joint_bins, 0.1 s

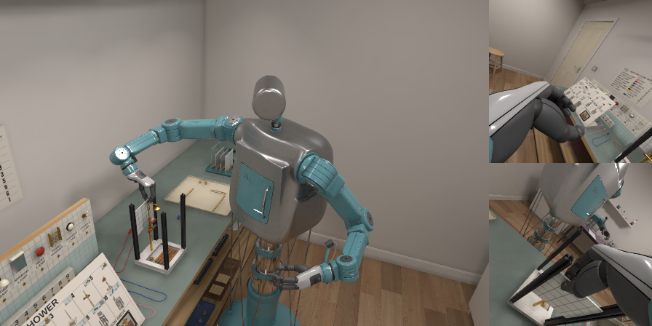R joints 75 58 -80 74 124 -92 -107, 421 -333 265, -1 10 -99, -49 86 10, 0, tips 15 39 124, 20 52 125, 4 54 125. L joints -41 12 43 126 108 -57 4, 268 315 281, 36 -89 -26, -93 -38 0, 31, tips 15 -23 125, 21 -70 125, 4 -70 125. Torso joints 423. Base. Camera 935 902 1125, -57 -68 -46, -78 62 6

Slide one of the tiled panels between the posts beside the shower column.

127 128 128 127 128 129 127 0 128 128 128 128 128 128 128 128 128 128 128 128 128 128 128 128 83 128 128 128 128 128 128 128 128 128 128 128 128 128
